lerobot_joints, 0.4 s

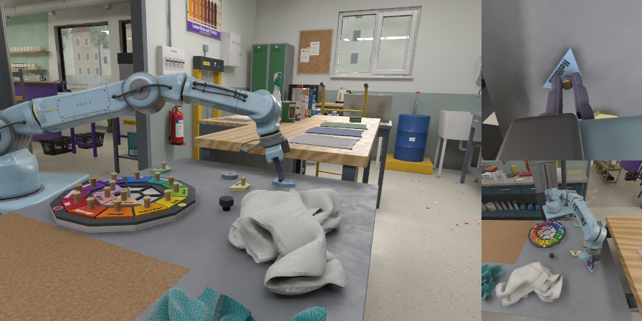R joints -7 69 -17 34 -5 71 -16, 835 30 32, 31 -3 -95, -10 -100 0, 14. Torso joints 440. Base. Camera 734 -825 268, -2 97 -23, 100 3 3
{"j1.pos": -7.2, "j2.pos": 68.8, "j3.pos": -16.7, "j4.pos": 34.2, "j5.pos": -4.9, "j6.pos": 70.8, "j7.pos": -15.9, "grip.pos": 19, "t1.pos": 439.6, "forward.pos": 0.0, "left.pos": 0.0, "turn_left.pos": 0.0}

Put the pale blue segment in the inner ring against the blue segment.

{"j1.pos": -7.1, "j2.pos": 68.7, "j3.pos": -16.8, "j4.pos": 33.4, "j5.pos": -5.2, "j6.pos": 71.8, "j7.pos": -16.1, "grip.pos": 14, "t1.pos": 439.6, "forward.pos": 0.0, "left.pos": 0.0, "turn_left.pos": 0.0}
